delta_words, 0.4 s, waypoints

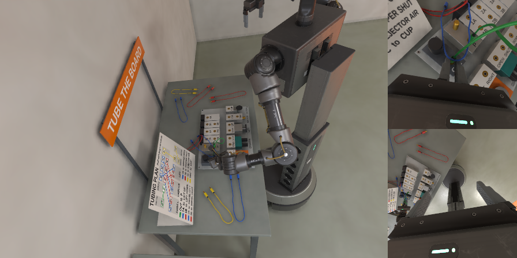R 215 680 1282, 0 100 0, 76 0 65, 110. L -84 1150 704, -30 74 60, 90 0 44, 12. Base. Camera 2083, -14 77 62, 98 18 0

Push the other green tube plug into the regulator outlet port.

R right 0 L down 12 away 1 tipaway 0 close 12 B500500500
